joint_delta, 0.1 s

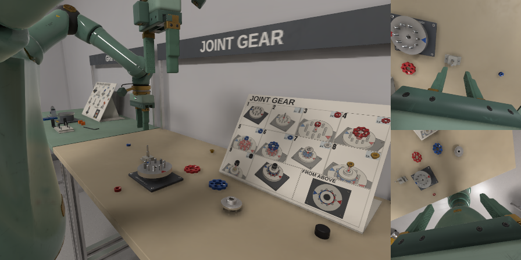R joints 130 20 -88 106 -95 115 -131, 359 -37 350, 0 0 -100, 0 -100 0, 110. L joints -32 134 18 113 131 -63 63, 430 342 143, -1 1 -100, -15 99 1, 40. Torso joints 330. Base. Camera 180 -487 338, 49 84 -24, 86 -50 0

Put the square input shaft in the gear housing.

R500500500500501501500500 L394500539477413560543500 B500500500
